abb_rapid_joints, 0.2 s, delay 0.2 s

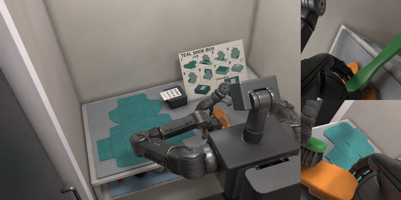R joints 56 30 -59 83 95 -66 -53, 527 -38 67, 0 16 -99, -1 99 16, 56, tips 13 4 105, 18 74 105, 3 70 105, -11 66 102, -23 68 91. L joints 63 34 -83 123 51 -54 -7, 403 -38 78, 34 -5 -94, 4 100 -4, 23, tips 13 -25 104, 18 -60 105, 4 -61 104, -11 -58 101, -23 -58 92. Torso joints 730. Base. Camera -482 440 1203, 73 -13 -67, -26 -96 -9
T_ROB_R: MoveAbsJ [56.0,30.2,-59.3,83.4,94.7,-66.3,-52.5], vmax, fine, tool0;
T_ROB_R: g_MoveTo 55.8;
T_ROB_R: Set_thumb [13.3,3.6,104.6];
T_ROB_R: Set_index [17.9,74.0,105.1];
T_ROB_R: Set_middle [3.2,70.0,104.8];
T_ROB_R: Set_ring [-10.6,66.1,102.3];
T_ROB_R: Set_little [-23.5,68.2,91.5];
T_ROB_L: MoveAbsJ [63.4,33.6,-83.2,123.3,51.1,-54.3,-7.0], vmax, fine, tool0;
T_ROB_L: g_MoveTo 22.9;
T_ROB_L: Set_thumb [13.1,-25.0,104.3];
T_ROB_L: Set_index [17.6,-60.4,105.1];
T_ROB_L: Set_middle [3.7,-60.6,104.1];
T_ROB_L: Set_ring [-10.6,-58.2,101.2];
T_ROB_L: Set_little [-23.3,-57.9,92.1];
Set_torso [729.7];
Set_base [0.0,0.0,0.0];

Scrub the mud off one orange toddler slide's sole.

T_ROB_R: MoveAbsJ [57.1,30.8,-58.8,84.9,95.1,-67.3,-50.8], vmax, fine, tool0;
T_ROB_R: g_MoveTo 72.3;
T_ROB_R: Set_thumb [13.3,-3.9,104.6];
T_ROB_R: Set_index [17.9,82.0,105.1];
T_ROB_R: Set_middle [3.2,81.5,104.7];
T_ROB_R: Set_ring [-10.6,82.0,102.4];
T_ROB_R: Set_little [-23.5,81.9,88.5];
T_ROB_L: MoveAbsJ [64.6,32.6,-82.3,124.3,51.9,-56.3,-5.6], vmax, fine, tool0;
T_ROB_L: g_MoveTo 8.0;
T_ROB_L: Set_thumb [16.1,-55.7,90.2];
T_ROB_L: Set_index [17.3,-40.9,98.7];
T_ROB_L: Set_middle [4.0,-54.6,102.4];
T_ROB_L: Set_ring [-10.6,-54.6,100.6];
T_ROB_L: Set_little [-23.5,-58.6,92.1];
Set_base [0.2,0.0,0.0];
